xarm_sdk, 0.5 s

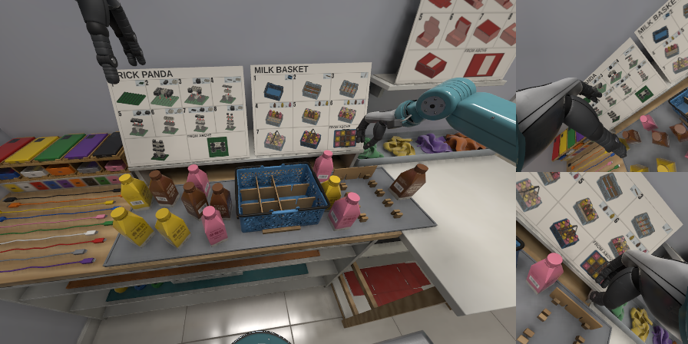R 580 -444 189, 8 1 -100, 100 1 8, 19, tips 15 30 124, 21 63 125, 4 64 125. L 542 148 442, 0 0 -100, -100 0 0, 96, tips 15 12 123, 21 -106 124, 4 -106 125. Camera 170 -15 514, 71 -13 -69, -18 -98 0
right.set_servo_cartesian([580.3, -444.1, 188.6, 175.2, -0.6, 90.5])
right.set_gripper_position(165)
right.move_thumb(15.4, 29.8, 123.9)
right.move_index(21.0, 63.4, 125.0)
right.move_middle(3.9, 63.5, 124.9)
left.set_servo_cartesian([542.3, 147.8, 441.8, -180.0, 0.0, -90.0])
left.set_gripper_position(850)
left.move_thumb(15.2, 12.0, 123.1)
left.move_index(21.2, -105.7, 124.2)
left.move_middle(4.1, -106.2, 125.3)

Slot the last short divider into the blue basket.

right.set_servo_cartesian([584.9, -467.1, 105.8, 174.9, -0.1, 86.9])
right.set_gripper_position(167)
right.move_thumb(15.5, 29.5, 123.9)
right.move_index(20.9, 63.5, 125.0)
right.move_middle(3.9, 63.6, 124.9)
left.set_servo_cartesian([542.4, 147.8, 441.7, -180.0, 0.0, -90.0])
